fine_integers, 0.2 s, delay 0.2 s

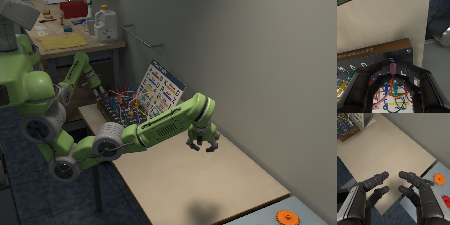R 583 -339 304, 34 40 -85, 76 -65 0, 21, tips 19 -18 147, 18 19 147, -18 18 147, -18 -19 147. L 503 591 79, 40 -11 -91, 26 97 -1, 12, tips 18 14 147, 18 -14 146, -18 -11 145, -18 7 145. Base. Camera -28 -1268 1051, 39 78 -49, 89 -45 1
58312,-33895,30362,-25586,-11767,-7309,2109,1855,-1824,14698,1842,1885,14699,-1842,1843,14660,-1842,-1860,14662,50267,59145,7932,3486,26992,-853,1245,1826,1418,14708,1842,-1427,14629,-1842,-1065,14500,-1842,732,14468,0,0,0

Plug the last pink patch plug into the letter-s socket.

58601,-33629,30310,-25595,-11764,-7274,2069,1855,-1831,14697,1842,1892,14695,-1842,1834,14664,-1842,-1896,14664,50228,59064,8128,3480,27191,-977,1239,1825,1426,14707,1842,-1440,14625,-1842,-437,14336,-1842,183,14311,5,2,0
